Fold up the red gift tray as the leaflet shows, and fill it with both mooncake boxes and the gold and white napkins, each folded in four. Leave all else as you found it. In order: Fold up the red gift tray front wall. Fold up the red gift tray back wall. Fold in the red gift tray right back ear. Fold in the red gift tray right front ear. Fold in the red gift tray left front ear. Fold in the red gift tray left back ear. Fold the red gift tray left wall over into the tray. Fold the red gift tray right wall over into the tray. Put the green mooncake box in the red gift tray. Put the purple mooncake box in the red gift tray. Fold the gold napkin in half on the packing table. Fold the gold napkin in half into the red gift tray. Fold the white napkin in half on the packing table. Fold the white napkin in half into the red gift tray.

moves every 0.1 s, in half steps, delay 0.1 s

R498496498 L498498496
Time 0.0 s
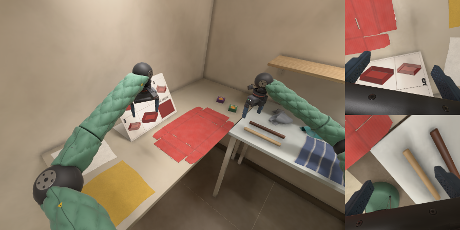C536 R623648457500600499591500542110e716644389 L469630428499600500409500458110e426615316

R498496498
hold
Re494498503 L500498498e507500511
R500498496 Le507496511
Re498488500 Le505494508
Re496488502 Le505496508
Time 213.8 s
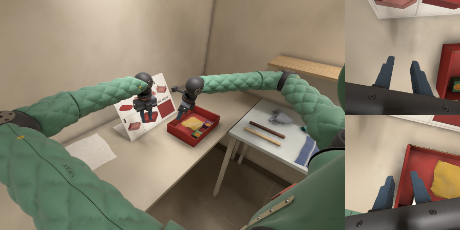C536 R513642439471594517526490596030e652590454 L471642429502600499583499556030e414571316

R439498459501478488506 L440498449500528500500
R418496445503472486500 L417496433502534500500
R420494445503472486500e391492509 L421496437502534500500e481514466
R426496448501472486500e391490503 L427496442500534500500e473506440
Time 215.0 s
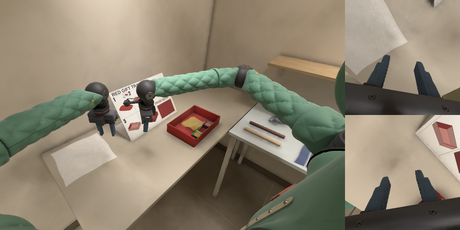C536 R467642414489599509471488595046e595586453 L426642398501600499600499492045e398574277

R412500473499472492503 L415498461500534500504
R412500477498474494500 L411498465500534500500
R409500478498476494500e399504456 L408498468500534502500e496508476
R407498480498476496500e400506452 L404498472500534502500
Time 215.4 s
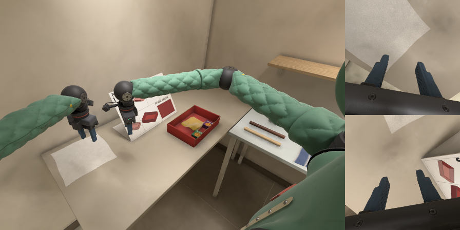C536 R448643408494600506452492588049e574585446 L408642390501600499595499467049e396576265

R409496484498476496503e398508449 L404498474500532500505
R408500492498476496500e402512442 L402500474500534500500e498510502
R407500504498476496500e403512438 L400500476502534502500e498518496
R410500521498480498500e409516438 L400500476502534502500
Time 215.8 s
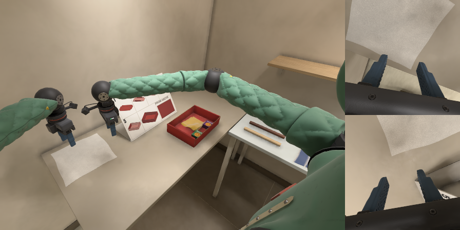C536 R429643406498600503438496578052e556585436 L387643384501600499584499446054e395575259

R415498533496482498504e411514434 L406500476500532502500
R420498544498484498500e413512431 L443498485500520500500
R428498546498486498500e416512427 L480498494500508500505
R457498531500492500500 L502496498500502502500
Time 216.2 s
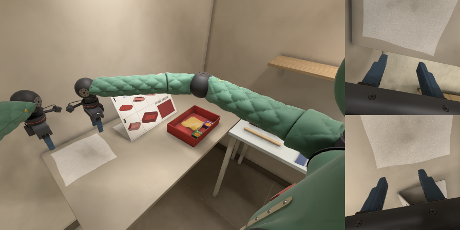C536 R411644413501600501428500570056e540586425 L371644381501600499573499432054e395577257

hold
L506494498500500502497
hold
hold
